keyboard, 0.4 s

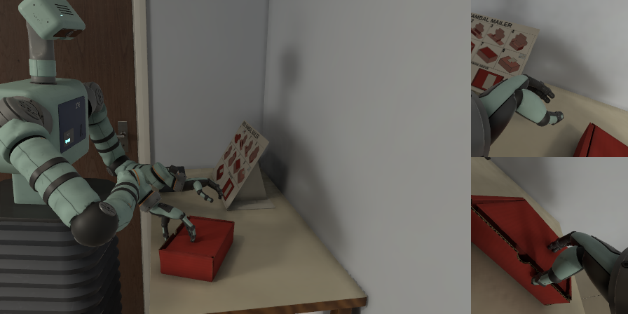R -145 537 1005, 19 98 -4, 96 -19 -20, 63, tips 12 6 106, 18 80 107, 3 84 106. L -51 495 1212, 70 46 -55, -66 12 -74, 30, tips 13 -18 104, 18 -61 105, 3 -60 105. Base. Camera 610, 1 28 96, 100 -3 0

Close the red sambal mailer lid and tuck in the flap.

R> d18 r1 s1 q7 thumb 0 -7 -1 index 0 4 -1 middle 0 2 -1 L> x1
